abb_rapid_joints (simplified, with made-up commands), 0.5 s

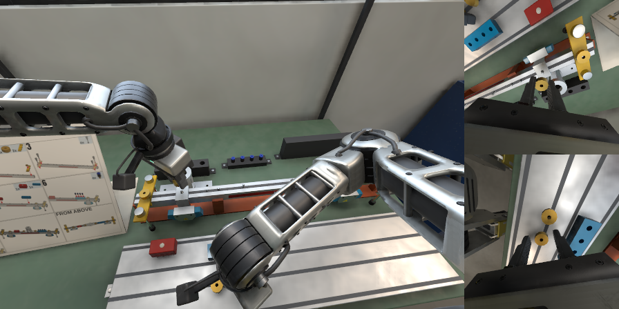R joints 67 16 -105 133 -121 90 0, 189 -30 43, 0 0 -100, 87 50 0, 46. L joints 98 36 -103 117 -93 74 41, 387 88 152, 9 -8 -99, 64 76 0, 23. Torso joints 446. Base. Head -7 46. Camera 120 -10 501, 69 -8 -72, -12 -99 0
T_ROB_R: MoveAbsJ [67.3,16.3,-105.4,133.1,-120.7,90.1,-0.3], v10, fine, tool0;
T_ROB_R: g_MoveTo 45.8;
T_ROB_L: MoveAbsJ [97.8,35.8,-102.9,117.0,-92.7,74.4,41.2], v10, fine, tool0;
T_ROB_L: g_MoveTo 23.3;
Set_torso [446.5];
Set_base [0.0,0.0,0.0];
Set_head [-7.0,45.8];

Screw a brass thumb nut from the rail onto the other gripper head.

T_ROB_R: MoveAbsJ [67.1,16.4,-105.6,132.9,-121.0,89.9,-0.4], v10, fine, tool0;
T_ROB_R: g_MoveTo 5.8;
T_ROB_L: g_MoveTo 0.0;
Set_base [-0.2,0.0,0.0];
